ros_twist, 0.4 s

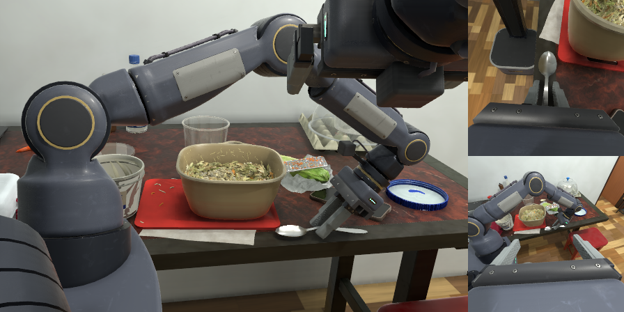R 355 -66 1126, 18 85 -50, 98 -20 2, 110. L 494 279 768, -64 2 -77, 4 100 0, 27. Camera 165 -422 1201, 20 91 -36, 98 -19 5

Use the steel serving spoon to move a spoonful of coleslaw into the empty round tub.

right_twist: {linear: {x: 0.000, y: 0.000, z: 0.000}, angular: {x: 0.00, y: 0.00, z: 0.00}}
right_gripper: {position: 0.110}
left_twist: {linear: {x: 0.000, y: 0.000, z: 0.000}, angular: {x: 0.00, y: 0.00, z: 0.00}}
left_gripper: {position: 0.000}
